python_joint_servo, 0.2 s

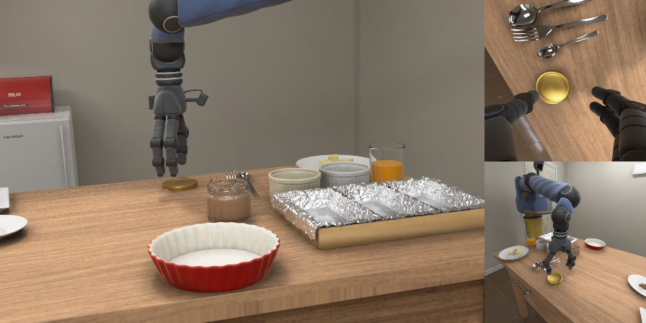R joints 90 29 -136 22 -68 42 27, 978 -675 67, 0 1 -100, 43 90 1, 94, tips 0 -59 177, 15 57 178, -15 57 178. Torso joints 809. Camera 1176 698 353, -25 -95 -21, -96 26 -4
arm.servo_j([1.562, 0.513, -2.369, 0.384, -1.185, 0.734, 0.470])
arm.gripper.move(0.094)
arm.move_thumb(0.000, -0.059, 0.177)
arm.move_index(0.015, 0.057, 0.178)
arm.move_middle(-0.015, 0.057, 0.178)
torso.move(0.809)

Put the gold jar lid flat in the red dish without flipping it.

arm.servo_j([1.523, 0.505, -2.383, 0.311, -1.187, 0.775, 0.547])
arm.gripper.move(0.095)
arm.move_thumb(0.000, -0.060, 0.177)
arm.move_index(0.015, 0.058, 0.178)
arm.move_middle(-0.015, 0.059, 0.178)
